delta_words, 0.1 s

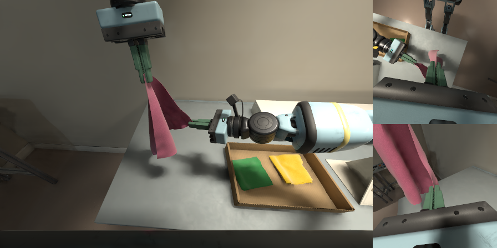R 22 326 319, -89 28 36, 38 1 92, 2. L -91 140 285, 11 94 -33, -99 11 -1, 2. Base. Head 0 46. Camera 576, 0 72 70, 100 0 0

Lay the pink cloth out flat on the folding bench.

R right 5 up 5 near 8 tipnear 2 ccw 5 tipright 5 close 2 L left 8 down 3 near 8 tipaway 1 cw 6 tipright 1 close 2 B500500500
